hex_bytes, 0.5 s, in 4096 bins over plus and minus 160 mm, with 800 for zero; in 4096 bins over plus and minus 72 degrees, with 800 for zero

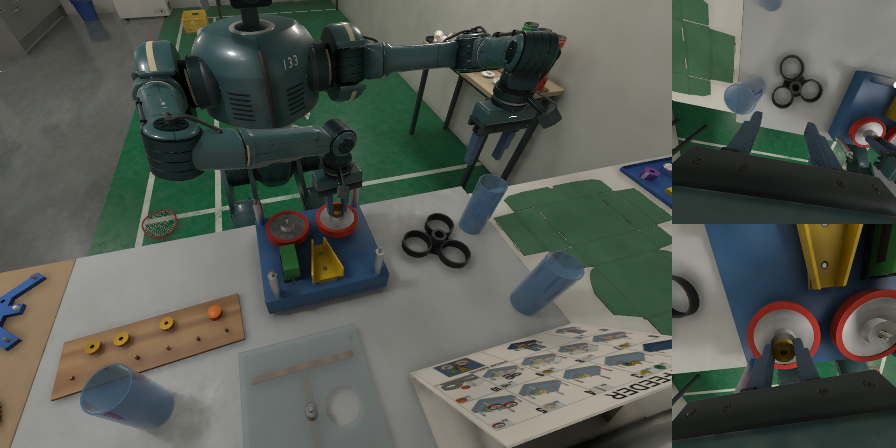R 8 564 542, 0 100 0, -93 0 -36, 27. L 329 401 547, 0 100 0, -97 0 -26, 60. Base. Camera 693, 1 76 65, 100 -1 0

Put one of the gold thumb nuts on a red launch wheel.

8087DB8027FE803CC7CD8800800800800800800750800800800
